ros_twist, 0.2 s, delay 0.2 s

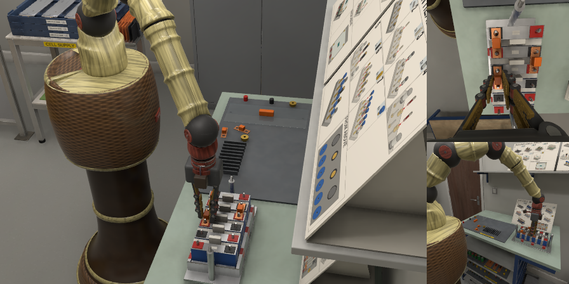R 473 -514 116, -1 0 -100, 100 -6 -1, 22. Base. Camera 707 -1544 1136, -16 79 -59, 99 16 -4

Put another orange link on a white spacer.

twist: {linear: {x: -0.003, y: 0.006, z: 0.006}, angular: {x: 0.00, y: 0.00, z: 0.00}}
gripper: {position: 0.023}
cmd_vel: {linear: {x: 0.000, y: 0.000}, angular: {z: 0.00}}
